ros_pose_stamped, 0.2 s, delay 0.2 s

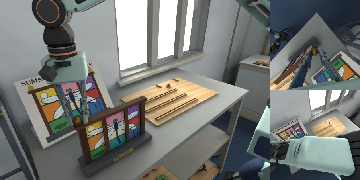R 488 414 215, 0 0 -100, 58 81 0, 26. Base. Camera 83 585 504, 62 -63 -46, -72 -69 -3
pose: {position: {x: 0.4883, y: 0.4139, z: 0.2149}, orientation: {x: -0.304, y: -0.953, z: -0.001, w: 0.002}}
gripper: {position: 0.0256}
base: {forward: 0.0000, left: 0.0000, turn_left: 0.000}

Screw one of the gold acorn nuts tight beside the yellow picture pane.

pose: {position: {x: 0.4866, y: 0.4126, z: 0.2138}, orientation: {x: -0.712, y: -0.702, z: 0.001, w: -0.003}}
gripper: {position: 0.0000}
base: {forward: -0.0001, left: 0.0000, turn_left: 0.000}
